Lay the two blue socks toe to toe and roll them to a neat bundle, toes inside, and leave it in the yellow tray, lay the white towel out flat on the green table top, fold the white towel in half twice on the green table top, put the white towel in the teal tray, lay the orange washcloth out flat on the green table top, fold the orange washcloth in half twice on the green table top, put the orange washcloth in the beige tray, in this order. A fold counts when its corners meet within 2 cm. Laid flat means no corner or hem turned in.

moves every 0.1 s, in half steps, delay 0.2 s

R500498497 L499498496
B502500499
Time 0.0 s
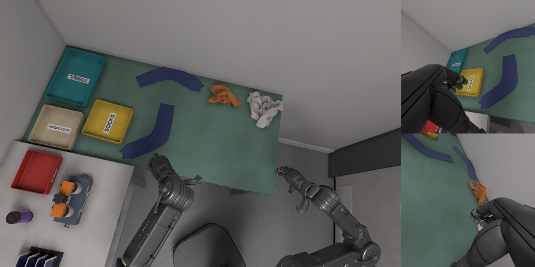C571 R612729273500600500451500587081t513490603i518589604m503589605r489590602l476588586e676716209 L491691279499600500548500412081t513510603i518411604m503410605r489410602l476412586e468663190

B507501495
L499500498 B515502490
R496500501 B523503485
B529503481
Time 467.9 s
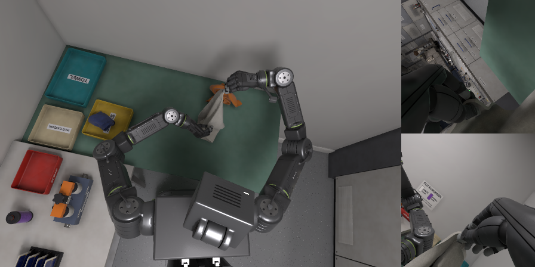C571 R545685352436577492423436495000t517540605i513551607m504536604r489539602l476540592e617702300 L536745335586534537466484593000t513469606i519457606m504458606r490462602l477461592e433725296

hold
hold
hold
hold
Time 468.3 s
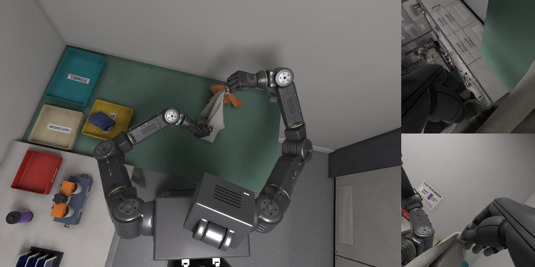C571 R545686353436577492423436495000t517540605i513551607m504536604r489539602l476540592e616702300 L536746335586534537466484593000t513469606i519457606m504458606r490462602l477461592e433725296

hold
hold
hold
hold
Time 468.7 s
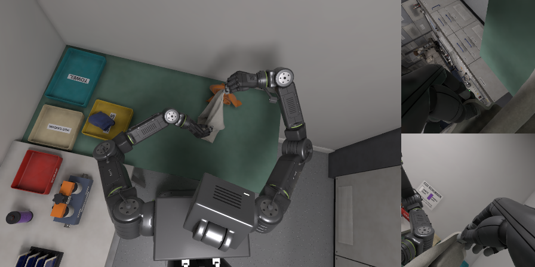C571 R545685352436577492423436495000t517540605i513551607m504536604r489539602l476540592e617702300 L536745335586534537466484593000t513469606i519457606m504458606r490462602l477461592e433725296

hold
R496496498502502499500 L495490488493496501500
R494494502502504499500e501488502 L490482479484492503500
R491492505502506499500 L486476475480490504500
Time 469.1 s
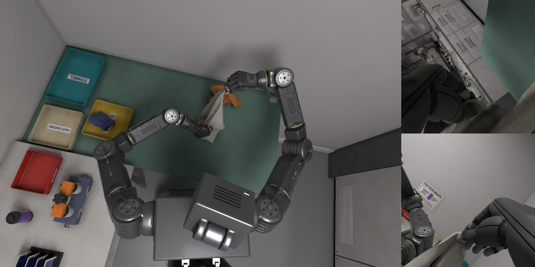C571 R545685352436577492423436495000t517540605i513551607m504536604r489539602l476540592e617702300 L536745335586534537466484593000t513469606i519457606m504458606r490462602l477461592e433725296

R491492505502506499500e504480502 L485474473478490505500
R490492506502506499500 L487470472475488505500
R490492506503506497500 L485468471475488505500
R491492508503506497500 L487466469475488505500
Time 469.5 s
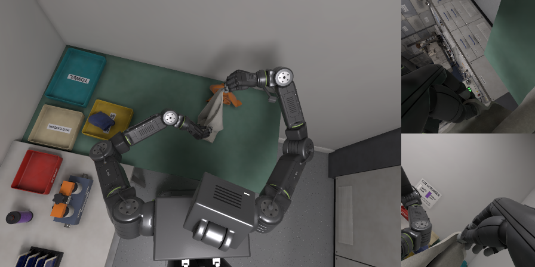C571 R544685353437577494423436496000t517540605i513551607m504536604r489539602l476540592e617700300 L534743332584540538462492592000t513469606i519457606m504458606r490462602l477461592e430723295

R490490506503506497500 L485466468475490505500
R490490506502506499500 L485464468475490505500
R490490506503506500500 L484464469475490505500
R490492506504506499500 L487462469475488505500
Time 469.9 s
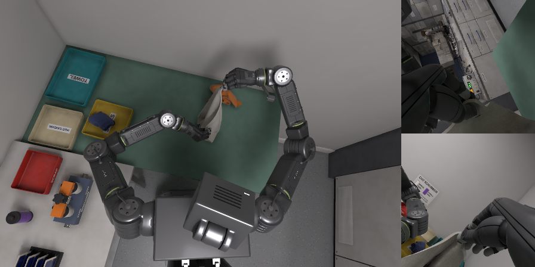C571 R542684355438578497422438498000t517540605i513551607m504536604r489539602l476540592e617698301 L532738327579547538456503590000t513469606i519457606m504457606r490462602l477461592e426719294

R490492506503506497500 L487460469475488505500
R491492505503506497500 L488458468475488505500
R492492507502506499500 L487456466477488504500e477468501
R492490507502506499500 L487454466477488504500
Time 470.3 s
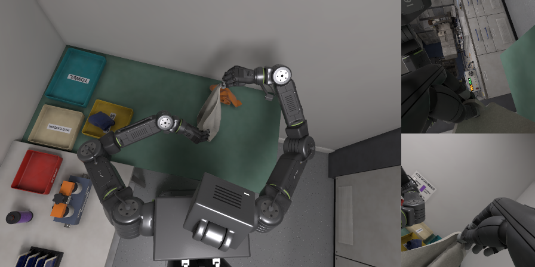C571 R541683357438579500421438500000t517540605i513551607m504536604r489539602l476540592e616697301 L530732322575555536450513585000t513469606i519457606m504457606r490462602l477461592e422716293

R490490506502506499500 L487454466475488505500
R490490506503506497500 L488454468475490505500
R490492506503506497500 L487452469475490505500
R491492508503508497500 L488452474475490505500
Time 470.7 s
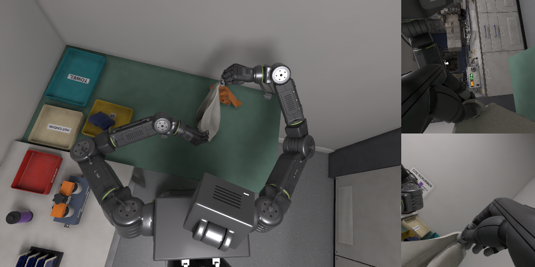C571 R540681358439579502421439502000t517540605i513551607m504536604r489539602l476540592e616697302 L527725317571562534443522579000t512469606i519457606m504457606r490462602l477461592e418710293

R491494508 L489452475475488505500
R490492506503506500500 L489450478475488505500
R490492506503506500500 L489448478475488505500
R491490505503506497500 L487446479475488505500e487462500
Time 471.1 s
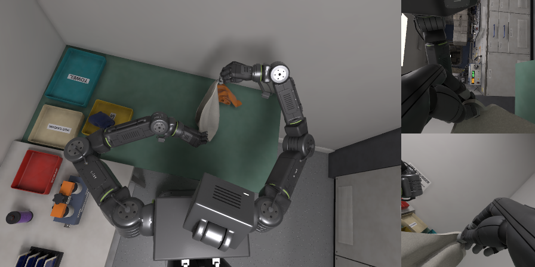C571 R538680360440580506420440504000t517540605i513551607m504536604r489539602l476540592e615695303 L525718313567568529438531572000t512468606i519457606m504457606r490462602l477461592e415705293

R491490505503506497500 L489444481475488505500
R491490505503506497500 L490442482477488504500
R490492506503506497500 L490442485477488504500
R490492506502506499500 L491440487475490505500
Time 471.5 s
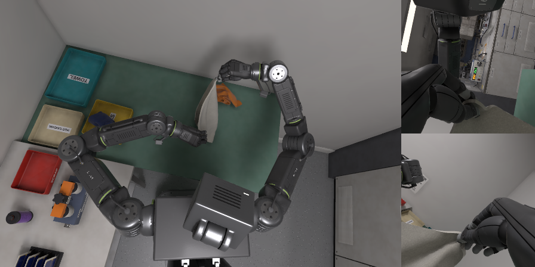C571 R537679362441580509420440506000t517540605i513550607m504536604r489539602l476540592e614694304 L523709310563574524432538563000t512468606i519457606m504457606r490462602l477461592e413699293

R490492506502506499500 L490440488474490504500e494460502
R492492507503508500500 L492442488475488505500
R492492507504508499500 L492444488475488505500
R492490507 L492446488475488505500
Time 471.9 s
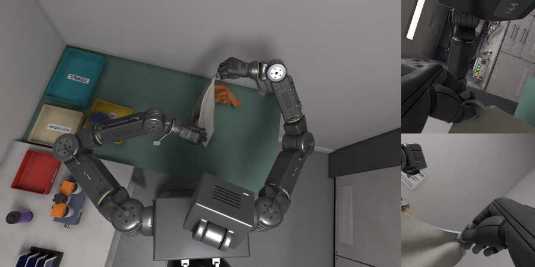C571 R535678363442581511419441507000t517540605i513550607m504536604r489539602l476540592e613693305 L522700308560578517427544553000t512468605i519457606m504457606r490462602l477461592e412693294

R492490507503506497500 L492446491475488505500
R491492508502506499500 L492448494477488504500
R491492508502506499500 L492448494477488504500
R491492508502506499500 L492450494475488505500
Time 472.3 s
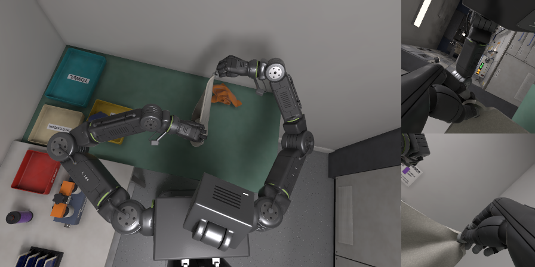C571 R534677365443581515419442509000t517540605i513550607m504536604r489539602l476540592e613693305 L520692307556582510423548542000t512468605i519457606m504457606r490462602l477461592e411687294

R492492507503506497500 L491450492475488505500
R492492507503506497500 L490450495475488505500
R492492507503506497500 L492450497475488505500e502466499
R491492508503508497500 L492450497475488505500
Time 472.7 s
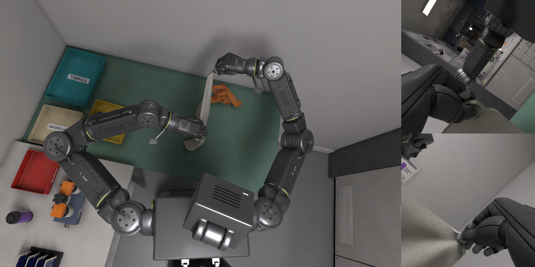C571 R533676367444581517419442512000t517540605i513550607m504536604r489539602l476540592e612691306 L519684306553585503419550530000t512468605i519457606m504457606r490462602l477461592e411682293

R492492507 L493454498477490504500
R495492504 L495466497484492503500
hold
hold
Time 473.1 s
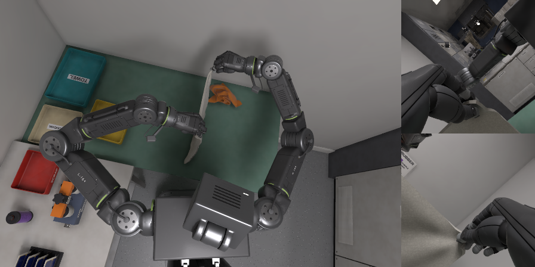C571 R531675368446582520419443514000t518540605i513550607m504536604r489539602l476540592e611690306 L518676306551586495416551518000t512468605i519457606m504457606r490462602l477461592e411677293

R499498498
hold
hold
hold
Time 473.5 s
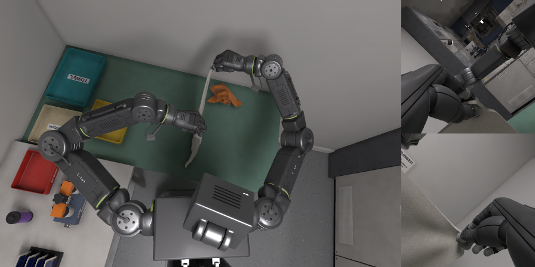C571 R531675369446582520419443514000t518540605i513550607m504536604r489539602l476540592e611689307 L517673306550586492415551514000t512468605i519457606m504457606r490462602l477461592e411675293

hold
hold
hold
hold
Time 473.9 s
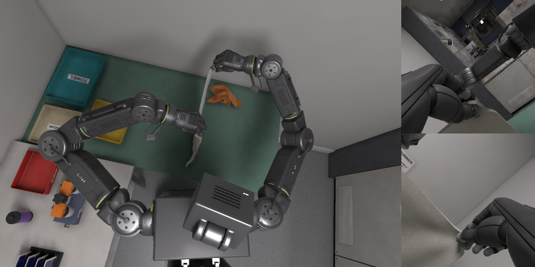C571 R531675369446582520419443514000t518540605i513550607m504536604r489539602l476540592e611689307 L517673306550586492415551514000t512468605i519457606m504457606r490462602l477461592e411675293

hold
hold
hold
hold
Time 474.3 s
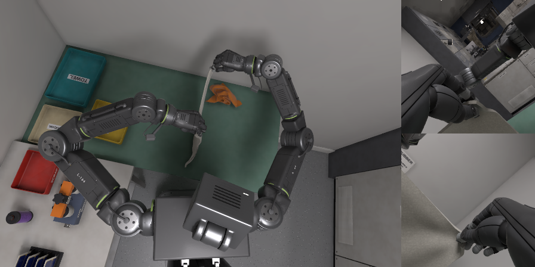C571 R531675369446582520419443514000t518540605i513550607m504536604r489539602l476540592e611689307 L517673306550586492415551514000t512468605i519457606m504457606r490462602l477461592e411675293

hold
hold
hold
hold
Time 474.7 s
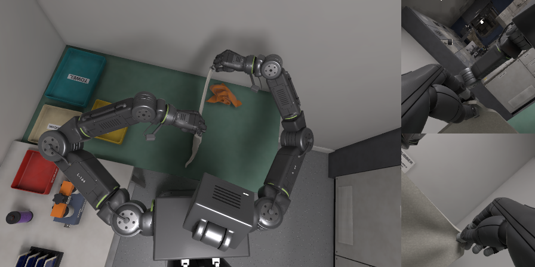C571 R531675369446582520419443514000t518540605i513550607m504536604r489539602l476540592e611689307 L517673306550586492415551514000t512468605i519457606m504457606r490462602l477461592e411675293

hold
hold
hold
hold
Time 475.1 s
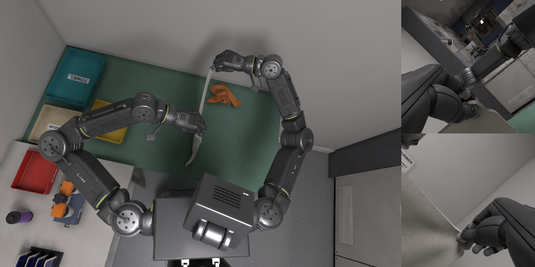C571 R531675369446582520419443514000t518540605i513550607m504536604r489539602l476540592e611689307 L517673306550586492415551514000t512468605i519457606m504457606r490462602l477461592e411675293

hold
R502498499 L500498497
R506490498502502499500 L506490495
R511480498 L513482494501500502500
R517476496500502497500 L519478492501500504500
R523478493499500496500 L523480490
R528484492 L529484491501500504500
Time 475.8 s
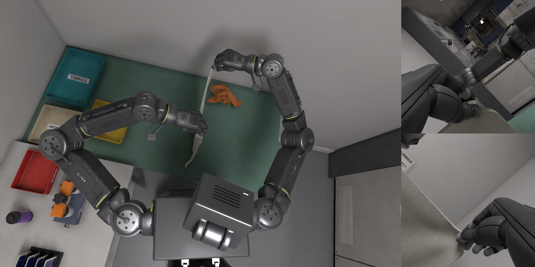C571 R532673369447582521419444514000t518540605i513550607m504536604r489539602l476540592e611689307 L518672306550586492415550514000t512468605i519457606m504457606r490462602l477461592e412674294

R532490494499500496500 L532490491501500504500
R534498494500502494500 L536498490501500504500
R539506493499502493500 L541508489502500506500e530476519
R545518491498502491500 L546520486502500506500
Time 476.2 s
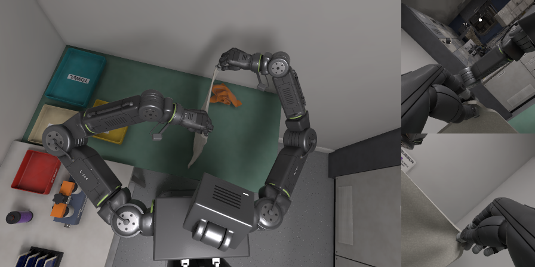C571 R536671368449583520417446515000t518540605i513550607m504535604r489539602l476540592e612687306 L523670305547588492413548514000t512468605i519457606m504457606r490462602l477461592e415671296

R551528488497500490500 L554530483502500506500
R556540486498500489500 L558540482502500506500
R561550485498500489500 L561548482502500509500
R562556483497500490500 L564556482502500509500
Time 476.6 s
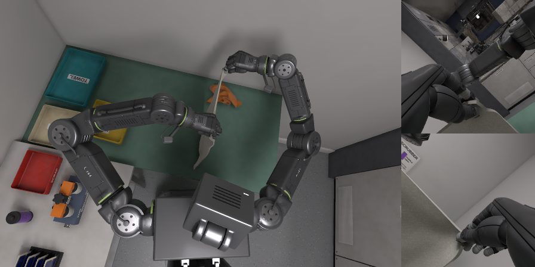C571 R544674367453586520415450516000t518541604i513550607m504534603r489539602l476540592e616687304 L530673303544589493412545514000t512468605i519457606m504457606r490462602l477461592e420667299

R562560483497500490500 L564560482502500509500e553484528
R562562483498502491500 L565560484502500506500
R561562485498502489500 L564560482502500506500
R559560486498502489500 L562560483502500506500
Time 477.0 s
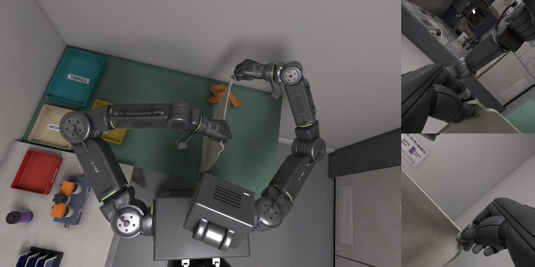C571 R554683365458589519413455517000t518541604i513551607m504534603r489539602l476540592e621691299 L540682301540591493410540514000t512468605i519457606m504457606r490462602l477461592e428665304

R558558487497500487500e528510468 L561560482502500506500
R559560486497500487500 L559562483504500507500
R561564485497500487500 L558564482504500507500e569482519
R561568485497500487500 L558568482504500507500
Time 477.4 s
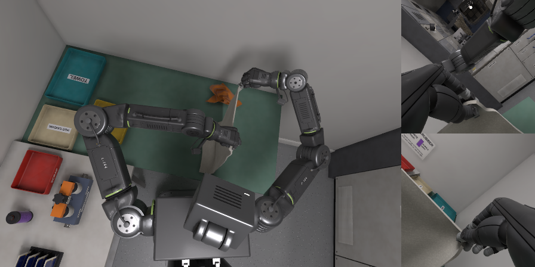C571 R563693363463591518410460518000t518541604i513551607m504534603r489539602l476540592e627694293 L550691299537593494408537515000t512468605i519457606m504457606r490462602l477461592e438663308

R561570485497502487500 L558570479502500506500e576484514
R558570485497502487500 L557572480502500506500
R558570485497502487500 L555574481501500507500
R555570484497500487500 L555574484502500506500e583496508
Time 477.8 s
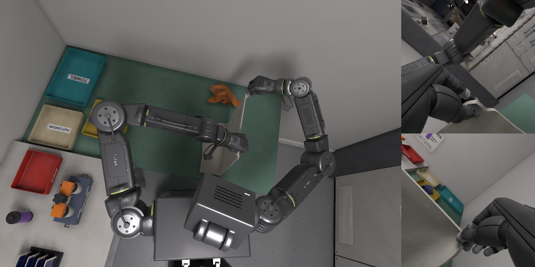C571 R574704361469594516408466519000t518541604i513551607m504533603r489539602l476540592e631695287 L560702297533594495407533515000t512469605i519457606m504457606r490462602l477461592e449660311

R551570485498500486500 L554576486502500506500
R548570485497500484500 L551574485502500506500
R546570486496502483500 L548572485
R545570488496502483500 L545572485
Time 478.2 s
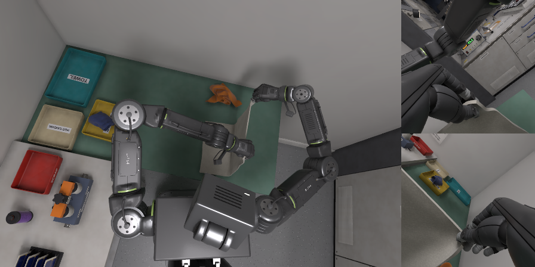C571 R583715359476596515406473520000t518541604i513551607m504533602r489539602l476540592e635698282 L569714295529596495406529515000t512469605i519458606m504457606r490462602l477461592e462659312

R542572488496502480500e508502485 L544574486e554570514
R541572489496502480500 L544576486e544602518
R541572489496502480500 L542576488e537624516
R538574489497502481500e503500495 L542576488503500500500e536630508
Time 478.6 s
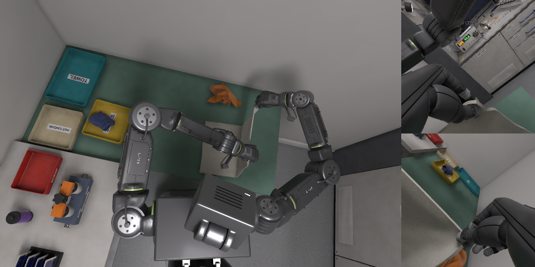C571 R590727357485598513404483522000t518541604i513551607m504533602r489539602l476540592e636699278 L576726293527596495405528515000t512469605i519458606m504457606r490462602l477461592e472664314

R538572489497502481500 L542574488e536630498
R533574490497502481500 L541576486e533630490
R532570491496502483500 L536570487501500502500e530622482
R522550495497500487500 L525552489
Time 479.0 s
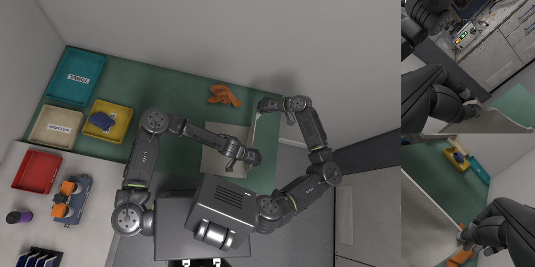C571 R597739356495599511403493523000t518541604i513551607m504533602r489539602l476540592e638699276 L583738292527596496405527515000t512469605i519458606m504457606r490462602l477461592e478683315

R510528497498500491500
hold
hold
hold
